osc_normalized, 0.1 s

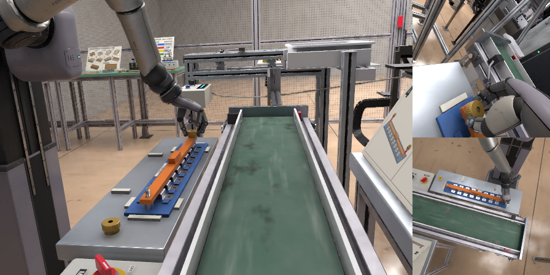R 452 4 887, -1 1 -100, 94 33 -1, 21, tips 11 21 104, 20 55 105, 4 55 105, -8 35 47. Base. Camera 656 -964 1138, -16 95 -26, 99 15 -5

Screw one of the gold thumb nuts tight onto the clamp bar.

[0.000, 0.000, 0.000, -0.001, 0.003, -0.326, 0.84, 0.000, 0.000, 0.000, 0.000, 0.000, 0.000, 0.000, 0.000, 0.000, 0.000, 0.000, 0.000, 0.000, 0.000, 0.000]
